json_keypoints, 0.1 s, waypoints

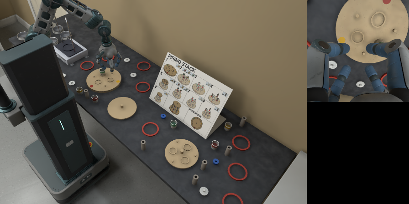R -112 -433 876, 1 0 -100, 90 -44 1, 53, tips 0 -36 157, 36 0 157, 0 36 158, -36 0 158. Base. Camera -1166 253 1907, 47 -48 -74, -71 -71 0
{"arm": {"points": [-112.7, -432.5, 996.4, -145.0, -416.9, 876.2, -79.3, -448.9, 876.6], "thumb": [0.0, -36.1, 157.3], "index": [36.1, 0.0, 157.4], "middle": [0.0, 35.9, 157.8], "ring": [-36.3, 0.0, 157.7]}, "base": [0.0, 0.0, 0.000]}

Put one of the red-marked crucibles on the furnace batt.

{"arm": {"points": [-144.6, -443.3, 991.4, -178.6, -431.9, 871.2, -109.3, -455.1, 871.6], "thumb": [0.0, -36.0, 157.3], "index": [36.2, 0.0, 157.4], "middle": [0.0, 35.9, 158.1], "ring": [-36.1, 0.0, 157.6]}, "base": [0.3, 0.0, 0.000]}
